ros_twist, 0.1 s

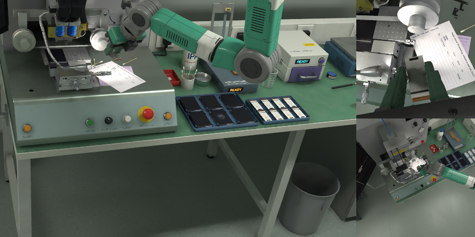R 386 219 134, 54 23 -81, 33 -94 -4, 28. Camera -1091 652 951, 75 -35 -56, -33 -93 14

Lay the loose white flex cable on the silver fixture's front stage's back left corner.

twist: {linear: {x: 0.073, y: 0.120, z: 0.011}, angular: {x: 0.26, y: -0.53, z: -0.27}}
gripper: {position: 0.026}
